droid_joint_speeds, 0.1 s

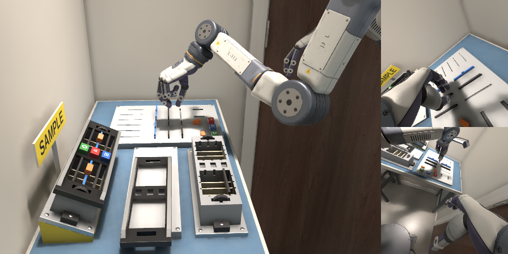R joints 15 12 -49 126 22 -94 21, 332 44 138, -20 2 -98, 71 69 -13, 96, tips 15 -12 123, 21 106 124, 4 106 125, -13 107 122, -28 104 102. L joints 6 18 5 103 -13 -88 53, 497 423 68, 0 0 -100, -52 -85 0, 10, tips 15 -34 124, 24 -59 125, 6 -59 125, -10 -40 66, -22 -39 59. Torso joints 830. Base. Camera -352 943 470, 74 -51 -44, -56 -83 1

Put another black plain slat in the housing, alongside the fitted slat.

[0.00, 0.00, 0.00, 0.00, 0.00, 0.00, 0.00, 0.00, 0.000, 0.000, 0.000, 0.000, 0.000, 0.000, 0.000, 0.000, 0.000, 0.000, 0.000, 0.000, 0.000, 0.000, 0.000, 0.37, -0.13, -0.17, -0.59, -0.16, 0.20, 0.13, 0.89, 0.000, 0.000, 0.000, 0.000, 0.000, 0.000, 0.000, 0.000, 0.000, 0.000, 0.000, 0.000, 0.000, 0.000, 0.000, 0.000, 0.000, 0.000, 0.00]
